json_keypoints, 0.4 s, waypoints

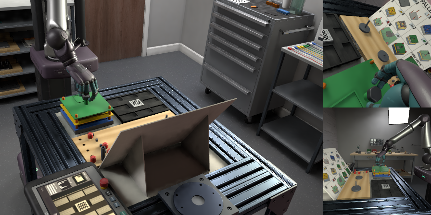R 519 -40 960, 0 0 -100, 86 50 0, 33, tips 15 22 124, 24 70 125, 6 70 126, -10 40 66, -21 39 59. Base. Camera 1597 -443 1643, -69 49 -53, 53 84 9
{"arm": {"points": [519.5, -40.4, 1079.6, 496.3, -53.9, 959.6, 542.5, -27.0, 959.6], "thumb": [14.8, 21.5, 124.5], "index": [24.0, 70.5, 125.2], "middle": [6.5, 69.5, 125.6], "ring": [-10.2, 40.1, 66.1], "little": [-21.4, 39.2, 59.2]}, "base": [0.0, 0.0, 0.000]}

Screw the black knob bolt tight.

{"arm": {"points": [519.6, -40.5, 1079.6, 502.4, -50.5, 959.6, 536.4, -30.6, 959.6], "thumb": [14.9, 28.7, 124.5], "index": [24.0, 62.7, 125.2], "middle": [6.4, 60.0, 125.7], "ring": [-10.2, 40.1, 65.7], "little": [-21.8, 39.4, 58.7]}}
